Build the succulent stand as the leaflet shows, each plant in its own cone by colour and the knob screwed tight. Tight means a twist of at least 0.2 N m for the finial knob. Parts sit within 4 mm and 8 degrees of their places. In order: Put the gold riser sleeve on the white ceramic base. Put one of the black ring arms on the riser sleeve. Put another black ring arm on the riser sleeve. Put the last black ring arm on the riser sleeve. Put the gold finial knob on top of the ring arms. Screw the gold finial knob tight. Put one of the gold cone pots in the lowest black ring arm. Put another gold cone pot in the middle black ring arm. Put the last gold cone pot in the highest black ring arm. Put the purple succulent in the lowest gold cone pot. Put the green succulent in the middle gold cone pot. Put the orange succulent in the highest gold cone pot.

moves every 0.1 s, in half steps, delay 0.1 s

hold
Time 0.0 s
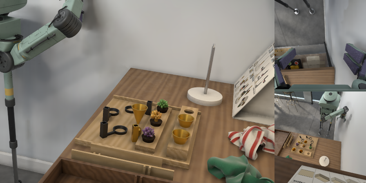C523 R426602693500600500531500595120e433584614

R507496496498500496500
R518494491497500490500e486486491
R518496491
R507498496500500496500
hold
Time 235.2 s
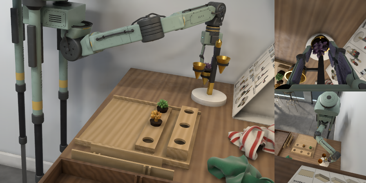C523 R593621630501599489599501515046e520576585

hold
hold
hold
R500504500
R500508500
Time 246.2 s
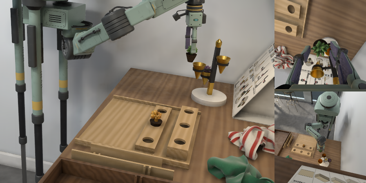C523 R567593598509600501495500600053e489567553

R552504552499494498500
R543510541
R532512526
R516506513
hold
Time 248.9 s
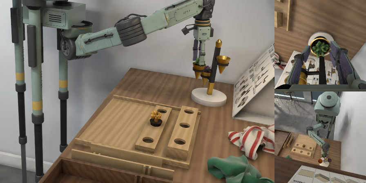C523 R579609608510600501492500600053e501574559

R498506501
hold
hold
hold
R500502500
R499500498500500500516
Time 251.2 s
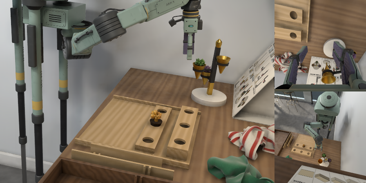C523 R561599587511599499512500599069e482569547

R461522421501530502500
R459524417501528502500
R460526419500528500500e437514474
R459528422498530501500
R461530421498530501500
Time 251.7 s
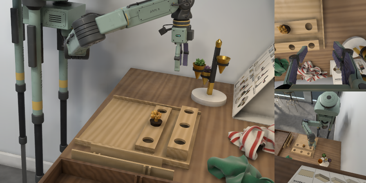C523 R550605565510599496538500592069e465572539

R463534422500528500500e447516481
R462540423501528502500
R461540427500528500500
R461544427500530500500e450520488
R465546430498528501500
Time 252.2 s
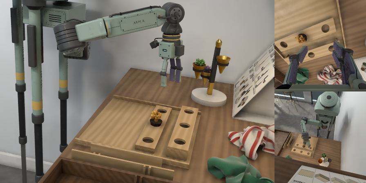C523 R539615545508599494561500579069e450578534

R466548434498522501500
R468552438500516500500
R472544449500508500500e467522494
R478534464
R490516482
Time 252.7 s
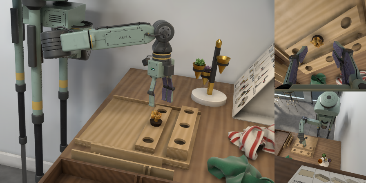C523 R531627529507600493573500569069e439584531

hold
hold
hold
R498506501500502500500
R498514501500504500503
R498522501500504500503
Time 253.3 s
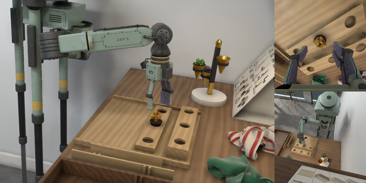C523 R530629528507599492573500568069e437586531

R498528501500506500495
R498530501500508500500
R498528501500508500500
R499522503500506500500
R498516501e498500501
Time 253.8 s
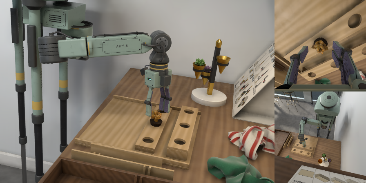C523 R530636528506599492577500564065e437589530

R498508501500502500500
hold
R500500500
hold
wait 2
R499500498500500500489
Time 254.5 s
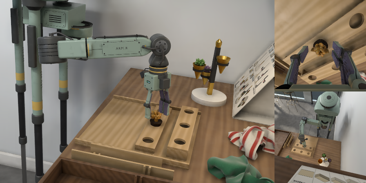C523 R530638528506599492578500562065e436589530

R499502498500500500476
hold
hold
hold
hold
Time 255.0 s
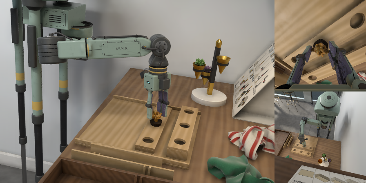C523 R529639528506599492578500562046e436589530

hold
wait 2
R500494500
R501488502
R501480502
R501474502
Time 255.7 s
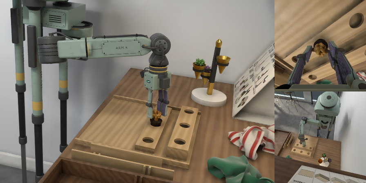C523 R529637528506599492578500562045e436589530

R501470502
R501470502
R500476500
R500484500
hold
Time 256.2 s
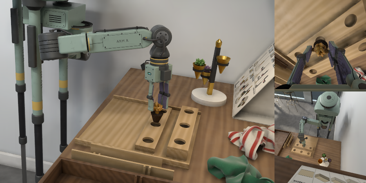C523 R530630528506599492578500562045e437586531

hold
R500500500
hold
R500496500
R505482502e506486504
R510464504
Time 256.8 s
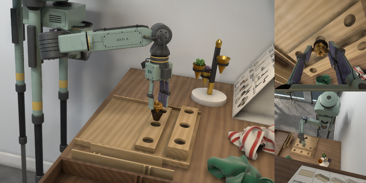C523 R530629528506599492578500562045e437585531

R517446510500502500500
R524432516500504500500
R534426520500504500500e543456515
R542430522500504500500
R547434526500506500500
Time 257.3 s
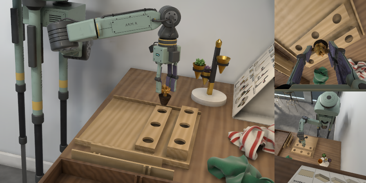C523 R536612532506600492580500560045e444577534

R551440529500506500500
R552446532500506500500e558464526
R554450536
R558452541499504498500
R561454542497506499500
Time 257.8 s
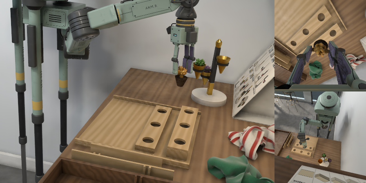C523 R550597541505600492582500557045e461568540

R560458540498506501500
R561460544500506500500
R561466548499504498500e564480545
R561470553499504498500
R558474556499506498500
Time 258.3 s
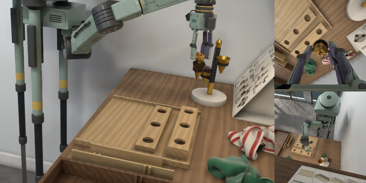C523 R567586553505600492585500552045e480562550

R559480558499506498500
R557482559499504498500
R555484559500504500500e559492560
R555488559500506500500
R552492563499506498500
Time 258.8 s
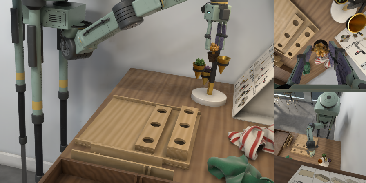C523 R582581568504600492588501548045e497560565

R551496570499504498500
R547498571499504498500
R545502572
R543506571
R533506560
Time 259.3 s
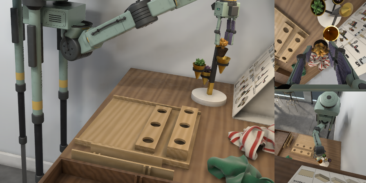C523 R595581587504600492589500545045e511562583

R522504543
R509502522500502500500
hold
hold
hold
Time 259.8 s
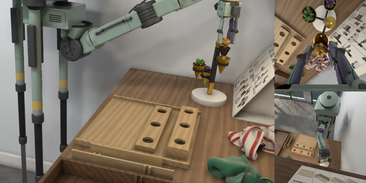C523 R599582595504600491590500544045e517564594

R502506499
R502512499
R502520499e492500482
R502524499
R502524499
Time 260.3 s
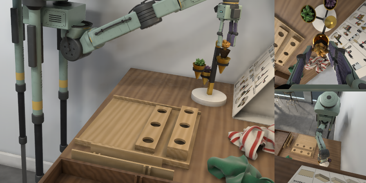C523 R599585595504600491590500544045e516564591

R501524502
R501528502
R500526500
R500520500
R500514500
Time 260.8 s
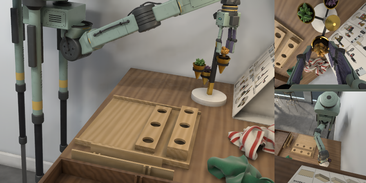C523 R599592595504600491590500544045e515566585

R500508500
hold
hold
hold
R500504500
R500508500
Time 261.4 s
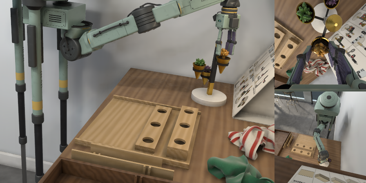C523 R599593595504600492590500544045e515567584

R499510498
R497510499
R498508501
R500508500
hold
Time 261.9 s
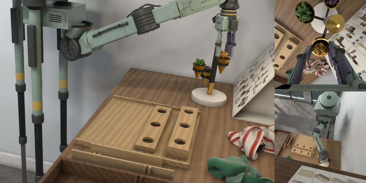C523 R599595595504600492590500544045e514568582

hold
hold
R500504500
R500504500500500500519
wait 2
R500498500
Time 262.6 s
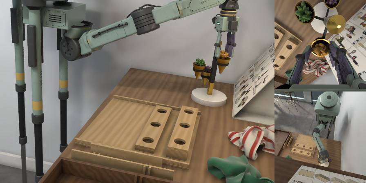C523 R599596595505600491590500544052e514568581

hold
hold
hold
hold
R500482496
R501462491
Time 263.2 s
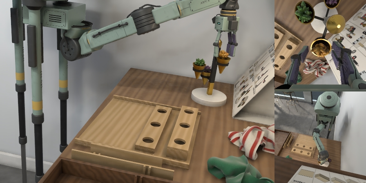C523 R599595595505600492590500544064e514568581

R493448479
R485444463498498501500
R469456450497492499500e472474479
R458474450497484497504
R453490455496478495500
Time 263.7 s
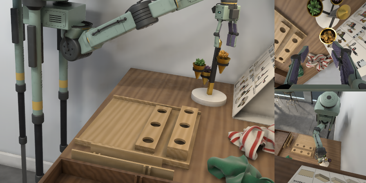C523 R594583586506599491588499548064e512563583

R452498462498472494510
R449502467496470495500
R448502469496470495511e444508428
R447504472498468494500
R446508475498470494510
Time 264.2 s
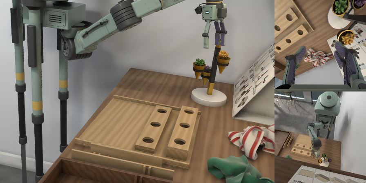C523 R581583577514598489572497569081e496561563

R446512479497470497500
R446514484497470497510
R446514485496470495500
R445512488498470494511
R445514493498470494500e441522462
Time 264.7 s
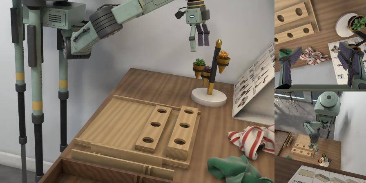C523 R566586571523597490549497587096e479566548

R444518495496470495511
R445520497496470495500
R445520499497470497511
R444520501497470497500
R446518505497470497508e451534475
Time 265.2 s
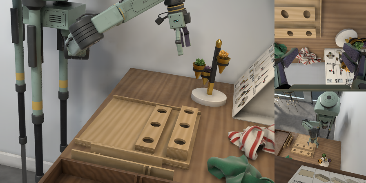C523 R551591571530595494523499597115e463574538

R455514506498476496500
R470510506499482498500
R484508504
hold
R500500500500500500500
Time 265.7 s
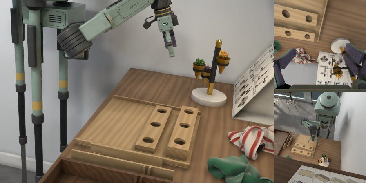C523 R542594572534594498506500600120e454581533

hold
hold
hold
hold
hold
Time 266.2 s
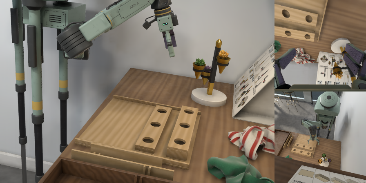C523 R542594572534594498506500600120e454581533

hold
hold
hold
hold
hold
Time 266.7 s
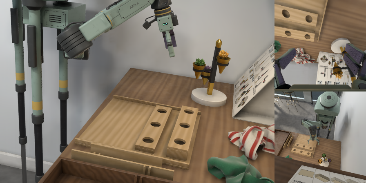C523 R542594572534594498506500600120e454581533

done
